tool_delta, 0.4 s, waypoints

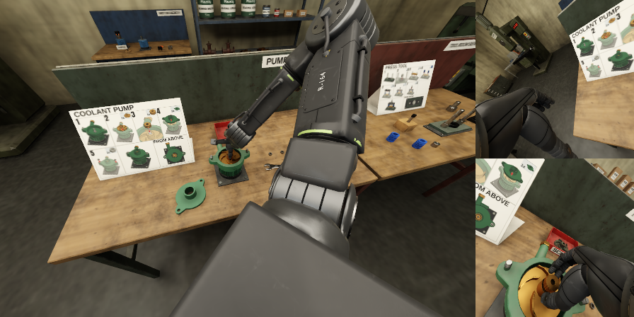R -34 468 463, -14 99 0, -7 -1 100, 31, tips 11 15 104, 20 59 105, 5 58 105, -8 34 49, -18 34 44. L -476 293 121, 0 100 0, 83 0 -56, 81, tips 13 10 103, 18 -89 104, 3 -90 105, -11 -90 102, -24 -88 86. Base. Head -56 48. Camera 598, 0 74 67, 100 0 0

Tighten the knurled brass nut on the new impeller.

R501499499510489389508t501499500i500505500m500507500r500500505l501499505 L500500500 B500500500 E501500
